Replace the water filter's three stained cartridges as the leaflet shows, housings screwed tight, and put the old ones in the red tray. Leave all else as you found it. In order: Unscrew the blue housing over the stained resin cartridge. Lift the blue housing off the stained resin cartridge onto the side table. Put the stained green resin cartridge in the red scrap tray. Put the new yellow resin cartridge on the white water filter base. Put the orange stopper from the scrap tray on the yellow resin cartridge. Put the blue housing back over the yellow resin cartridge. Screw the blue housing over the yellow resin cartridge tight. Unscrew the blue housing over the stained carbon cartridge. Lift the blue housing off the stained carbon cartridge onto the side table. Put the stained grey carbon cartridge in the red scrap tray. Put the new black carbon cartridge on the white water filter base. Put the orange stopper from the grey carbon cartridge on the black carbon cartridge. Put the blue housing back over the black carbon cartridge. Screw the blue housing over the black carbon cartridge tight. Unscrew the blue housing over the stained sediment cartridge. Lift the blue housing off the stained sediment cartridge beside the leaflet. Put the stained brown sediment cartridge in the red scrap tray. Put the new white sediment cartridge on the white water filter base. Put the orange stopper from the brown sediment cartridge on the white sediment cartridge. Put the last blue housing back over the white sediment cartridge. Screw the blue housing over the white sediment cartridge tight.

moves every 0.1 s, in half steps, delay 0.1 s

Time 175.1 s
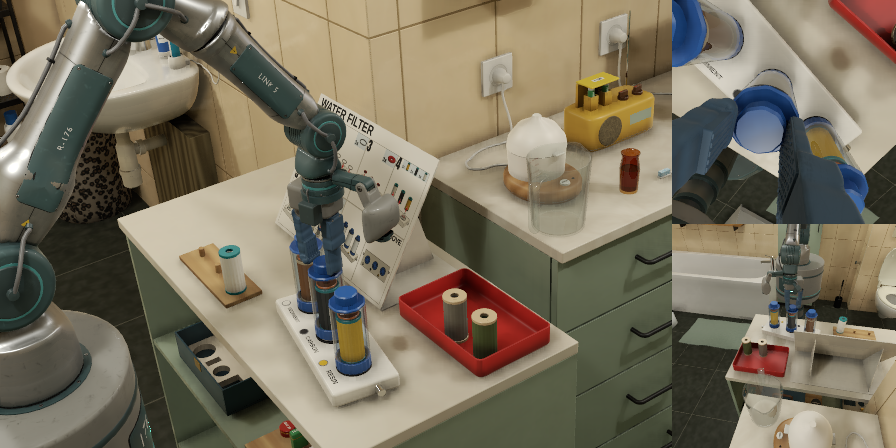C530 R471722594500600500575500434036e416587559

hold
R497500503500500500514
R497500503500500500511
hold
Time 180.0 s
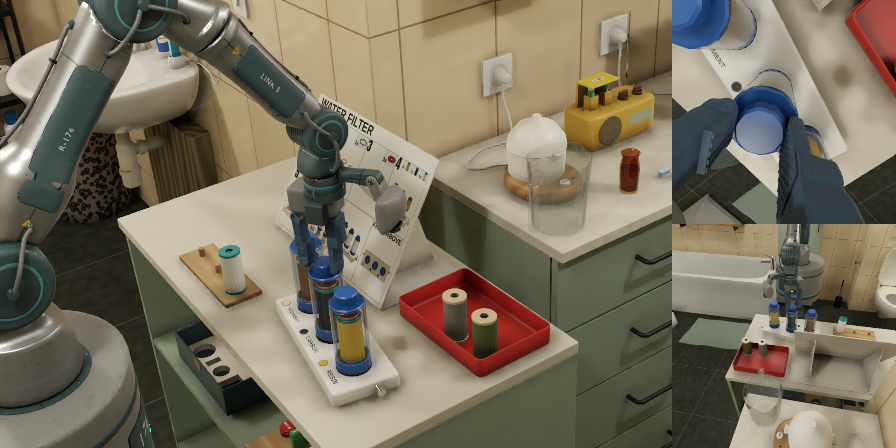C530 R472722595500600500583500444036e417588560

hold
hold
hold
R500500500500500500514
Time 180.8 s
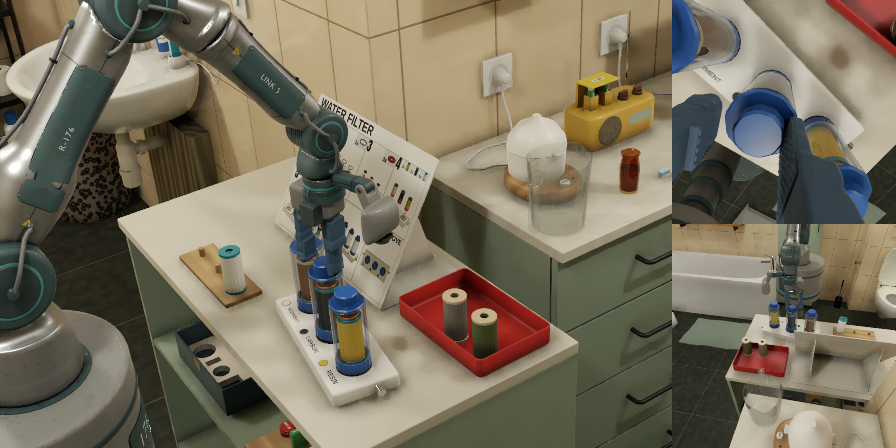C530 R472723595500600500575500433048e417588560

R508496503500444500500
R510496510500410500500
R508496516502388499500
R498496522502380499500
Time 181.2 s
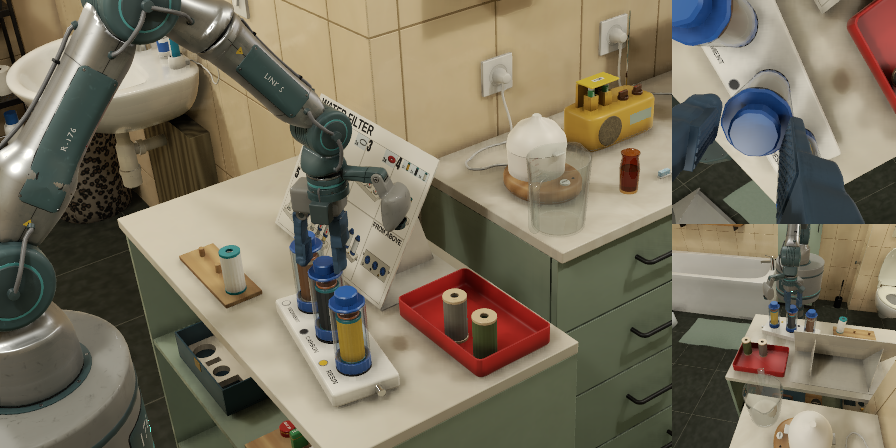C530 R474723597500600500598500483048e418589561

R492494524502376500500
R489494522500376500500
R487496519500374500500
R483498516500374500500
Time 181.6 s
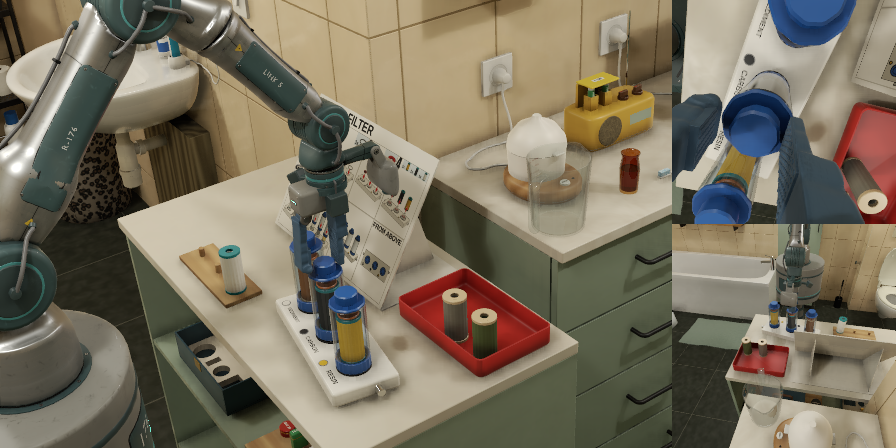C530 R472722601500600500583500556048e417590563

R480498511502376501500
R478496504501376502500
R478496499501376502500
R476498495500376500500
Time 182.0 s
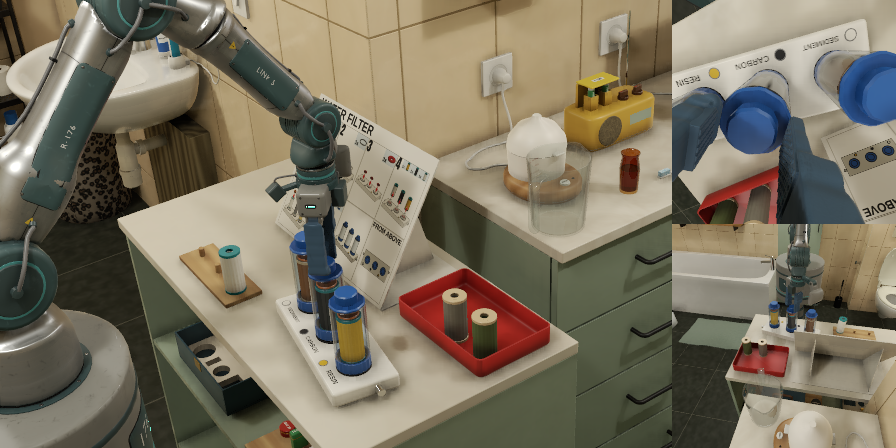C530 R468722604500600499498501600048e415589564

R476500491500376500500
R479498486500374500500
R481498479502374501500
R487498479502388501500
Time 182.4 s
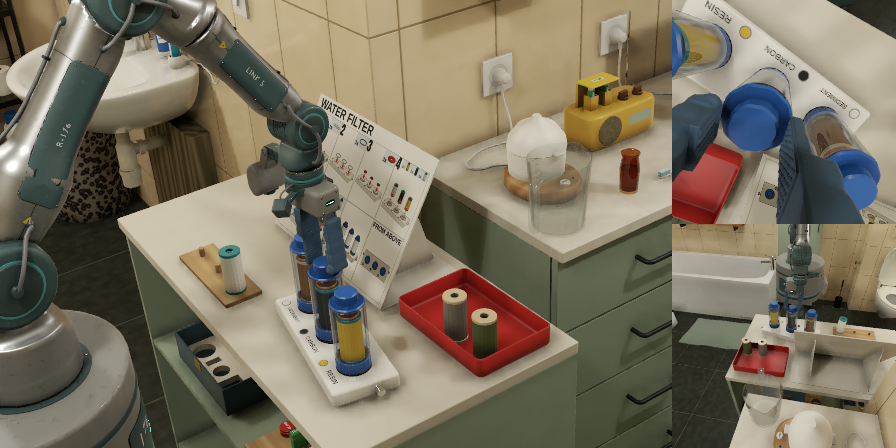C530 R464722602501600500421500561048e413587563

R494498479498410501500
R500498487498440501460
R499498492500470500460
R497498497500492500460
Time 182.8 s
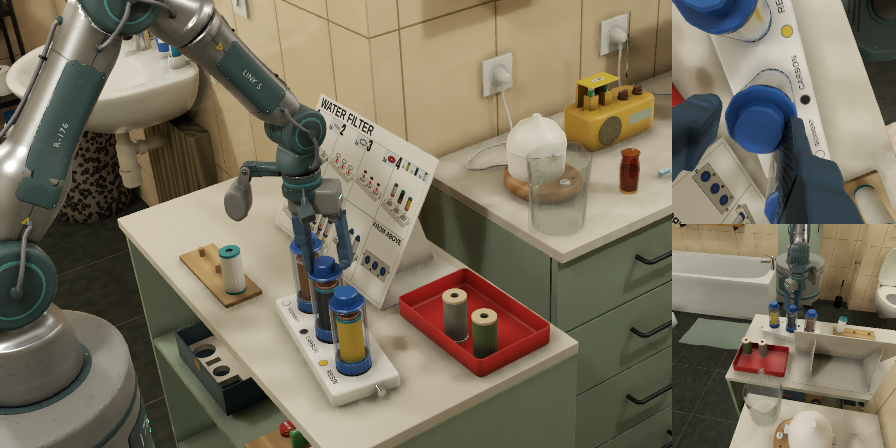C530 R464723599500600500402500519038e413586562

R498498498500500500462
hold
hold
R498498500500522500500
R499498506500556500500
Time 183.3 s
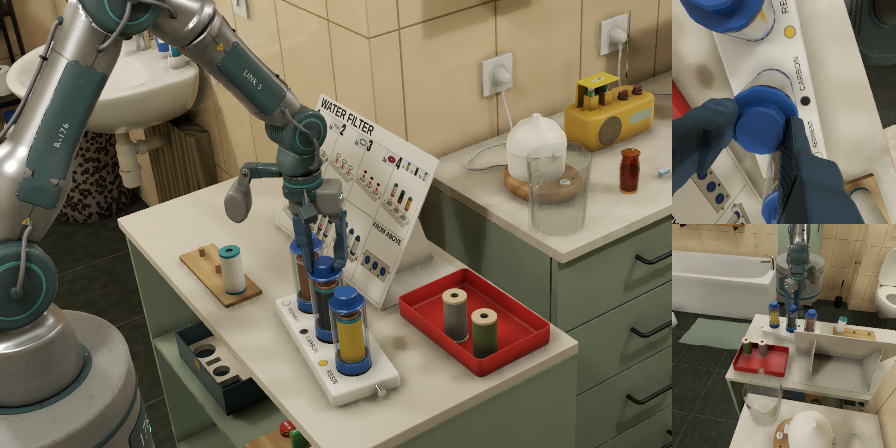C530 R464723599500600500402500519037e413586562

R503498512500590500500
R507498512500612500500
R509498511500622500500
R511498509501626499500
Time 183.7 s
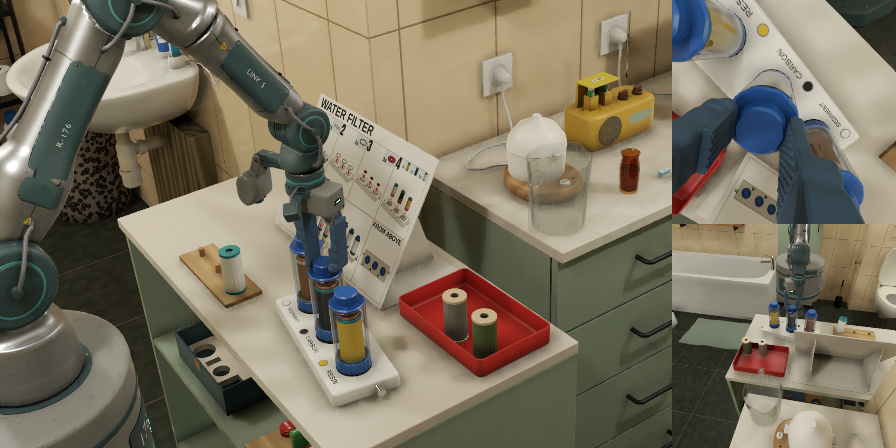C530 R465723601499600499434500575036e414588563

R512500504501626498500
R513500501501626498500
R513500496500626500500
R512500494500628500500
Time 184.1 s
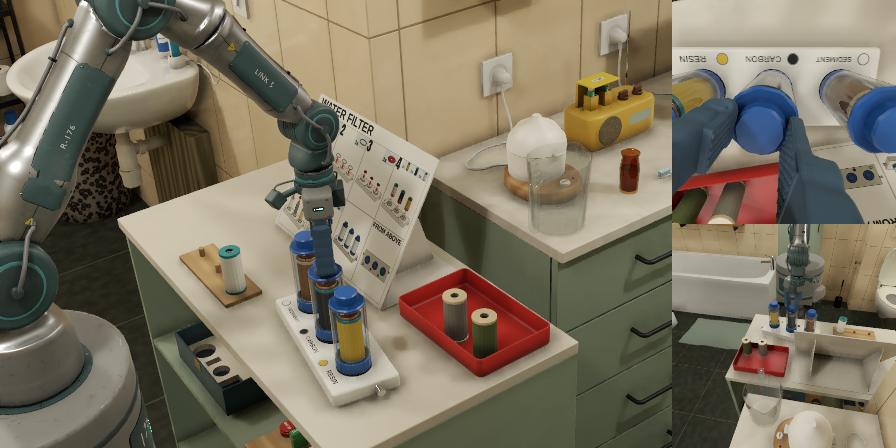C530 R469723602500600500515500599036e416589564

R511500489500628500500
R509498486500628500500
R505498485500628500500
R502498484500626500500
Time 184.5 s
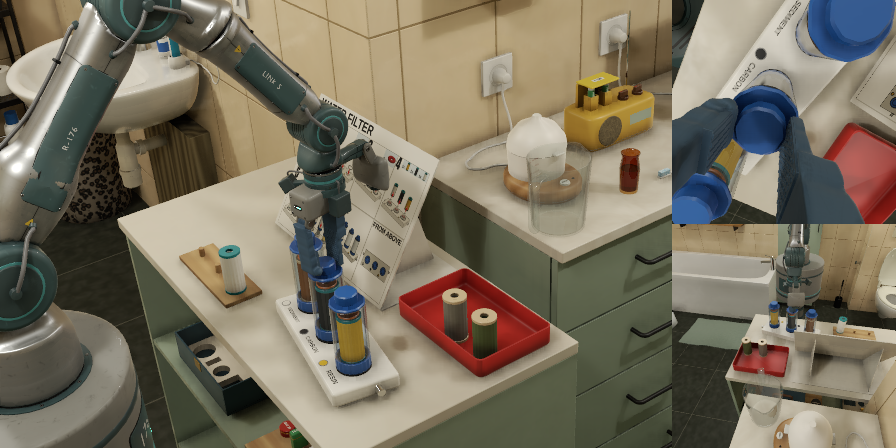C530 R472723600500600500586500550036e418589562

R497498483500626500500
R493498484500628500500
R490496486500616500500
R489496490500594500500
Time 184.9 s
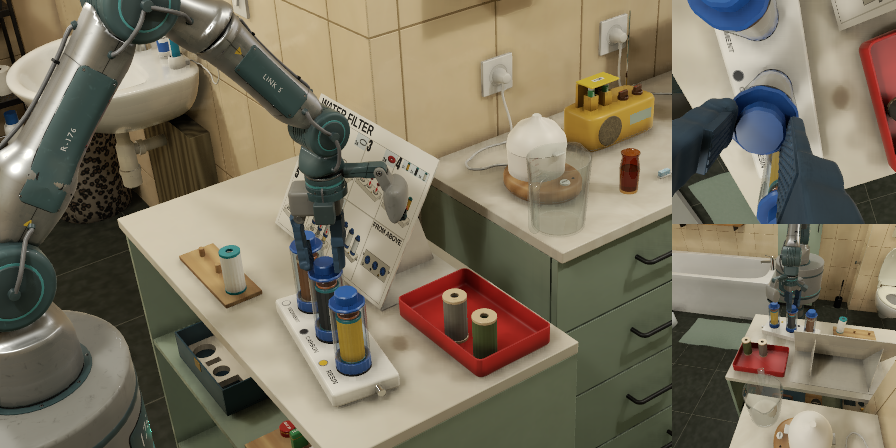C530 R472723596500600500594500465036e417588560

R491496495500562500500
R496496501500530500500
hold
hold
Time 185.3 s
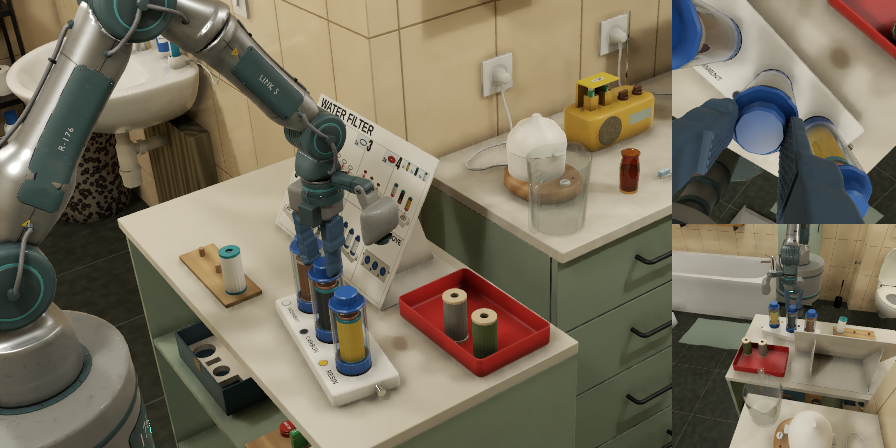C530 R471723594500600500575500434036e417588560

R498496504500500500515
R498496504500500500511
hold
hold
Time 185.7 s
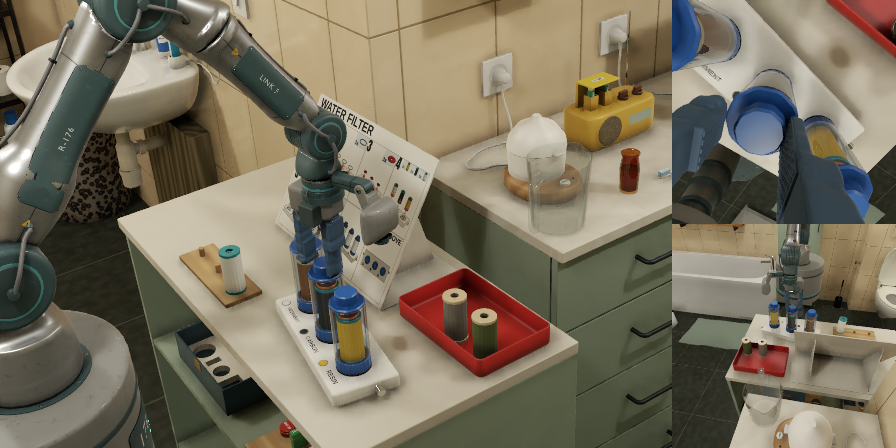C530 R472723595500600500575500434051e417588560

R497496503500496500500
R502496506500466500500
R508496509501430502500
R511498514503402500500
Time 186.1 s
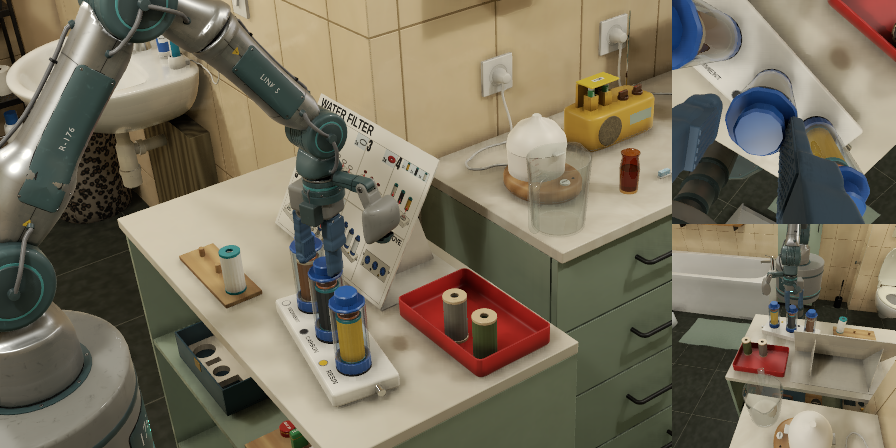C530 R472723595500600500584500446047e418589561

R508498519502388499500
R500498519500382500500
R494498519500380500500
R490498517502380500500
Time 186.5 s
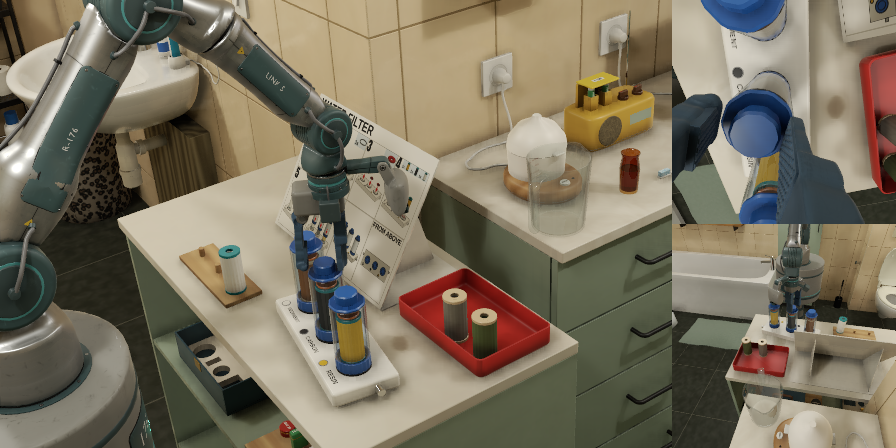C530 R473723599499600499598501522047e418590563

R487498515502380501500
R481496512500380500500
R479496508500382500500
R476496504502382499500
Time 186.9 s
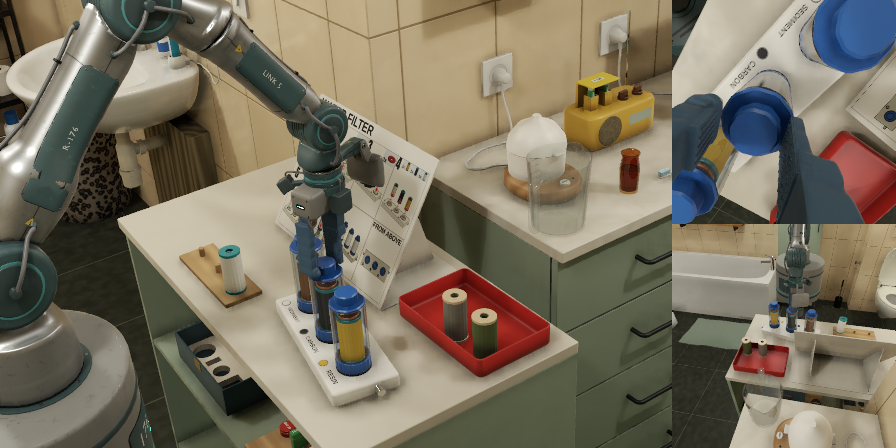C530 R470723603500600499548501588047e416590564

R478498500503382501500
R477498496500380502500
R478496493500384500500
R482496489500402500500
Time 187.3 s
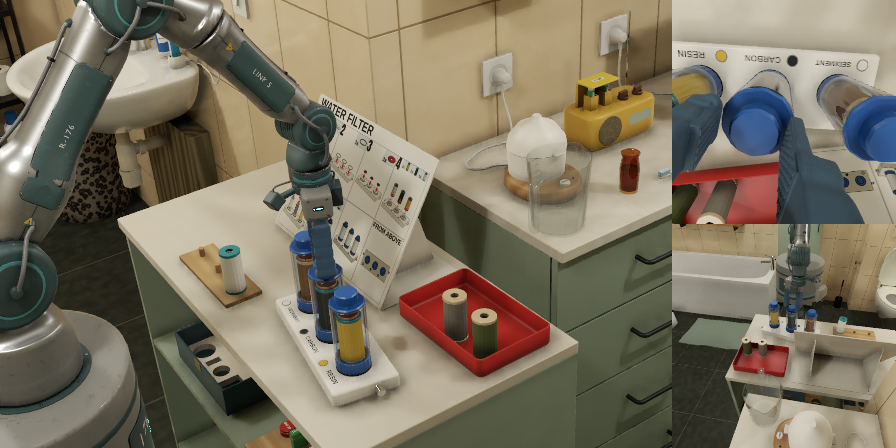C530 R466723603500600500466500594047e414588564

R489496486500426500460
R497496491499458502460
R498496496500484500460
R499498499500500500460
